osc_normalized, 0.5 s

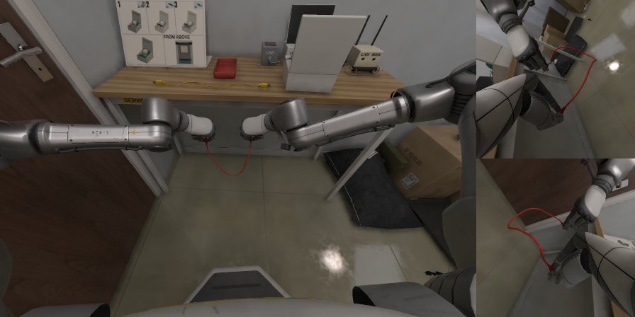R 631 -83 728, 53 -8 -85, 14 99 0, 0, tips 17 39 134, 18 61 136, 7 48 68, -11 46 60. L 635 98 727, 50 5 -87, -10 100 0, 0, tips 17 -39 134, 18 -60 136, 7 -49 68, -11 -47 60. Base. Head -3 48. Camera 134 -4 1166, 66 -3 -75, -5 -100 0

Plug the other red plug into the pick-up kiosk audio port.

[0.000, 0.001, 0.318, 0.000, 0.000, 0.000, 1.00, 0.000, 0.000, 0.000, 0.000, 0.000, 0.000, 0.000, 0.000, 0.000, 0.000, 0.000, 0.000, 0.001, -0.001, 0.325, 0.000, 0.000, 0.000, 0.99, 0.000, 0.000, 0.000, 0.000, 0.000, 0.000, 0.000, 0.000, 0.000, 0.000, 0.000, 0.000, 0.000, 0.000, 0.000, 0.000, 0.000]
